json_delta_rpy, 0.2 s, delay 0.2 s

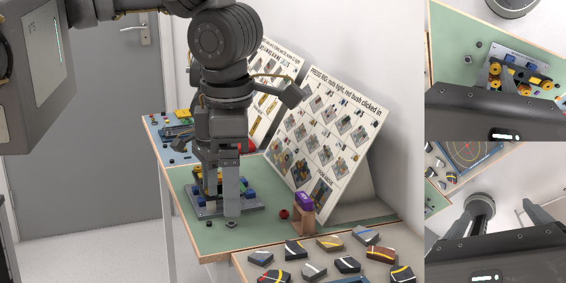R 488 -384 341, 0 0 -100, 0 -100 0, 110. L 431 127 73, -2 -1 -100, -39 92 0, 24. Base. Camera 495 -1078 699, -4 92 -39, 100 2 -5

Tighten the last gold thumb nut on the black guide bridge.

{"left": {"position": {"x": 0.8, "y": 0.6, "z": -0.1}, "rotation": {"roll": 0.4, "pitch": 0.1, "yaw": -0.2}, "grip": 0.00}}
